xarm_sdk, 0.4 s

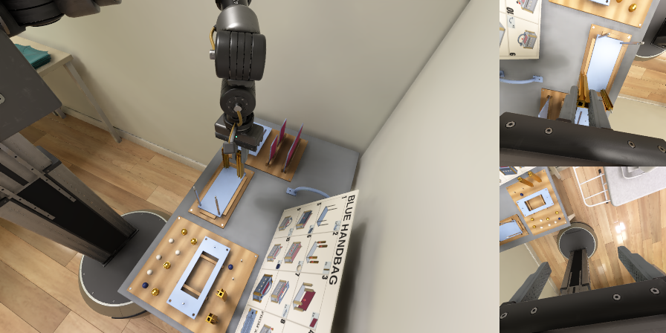R 336 -153 516, 0 0 -100, 0 -100 0, 110. L 455 374 232, 1 -1 -100, -99 -13 0, 18. Camera 676 56 735, -29 50 -82, 85 53 2
right.set_servo_cartesian([336.5, -153.3, 516.1, -180.0, 0.0, 0.0])
right.set_gripper_position(850)
left.set_servo_cartesian([455.5, 373.8, 232.0, -179.8, -0.4, -82.8])
left.set_gripper_position(136)

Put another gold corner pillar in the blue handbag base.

right.set_servo_cartesian([336.2, -154.0, 516.1, -180.0, 0.0, -0.1])
left.set_servo_cartesian([416.3, 445.3, 252.8, -179.7, -0.3, -83.2])
left.set_gripper_position(0)
